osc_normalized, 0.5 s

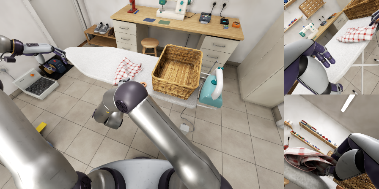R 533 83 918, 86 -26 -44, 42 -12 90, 0, tips 18 42 138, 23 60 139, 5 57 140, -12 53 134. L 554 443 1036, 14 -15 -98, -67 71 -21, 52, tips 17 -17 137, 26 -86 138, 5 -86 138, -15 -86 134. Camera 45 -1 1436, 61 0 -79, -1 -100 0

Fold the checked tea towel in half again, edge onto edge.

[-0.012, 0.003, -0.006, 0.001, -0.004, 0.001, 1.00, 0.000, 0.000, 0.000, 0.000, 0.000, 0.000, 0.000, 0.000, 0.000, 0.000, 0.000, 0.000, 0.006, -0.013, 0.019, -0.007, 0.000, 0.000, -0.04, -0.001, 0.011, -0.001, -0.002, -0.013, -0.001, 0.000, -0.019, 0.000, 0.003, -0.015, 0.001]
